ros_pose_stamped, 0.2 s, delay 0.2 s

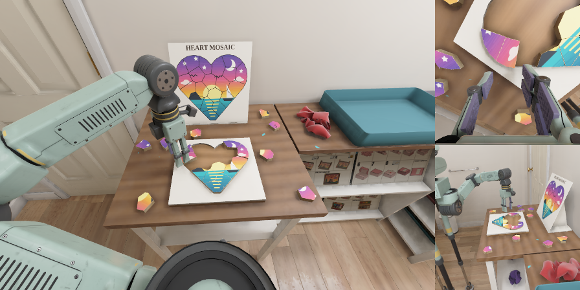R 595 87 917, 0 0 -100, -81 -59 0, 48. Base. Head -5 46. Camera 236 -7 1317, 69 -6 -72, -9 -100 0
pose: {position: {x: 0.5947, y: 0.0867, z: 0.9172}, orientation: {x: 0.892, y: -0.453, z: -0.001, w: 0.001}}
gripper: {position: 0.0482}
base: {forward: 0.0000, left: 0.0000, turn_left: 0.000}
head: {pan: -0.091, tilt: 0.800}

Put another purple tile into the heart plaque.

pose: {position: {x: 0.6599, y: 0.1730, z: 0.9166}, orientation: {x: 0.683, y: -0.731, z: -0.002, w: -0.002}}
base: {forward: -0.0001, left: 0.0000, turn_left: 0.000}
head: {pan: -0.093, tilt: 0.800}
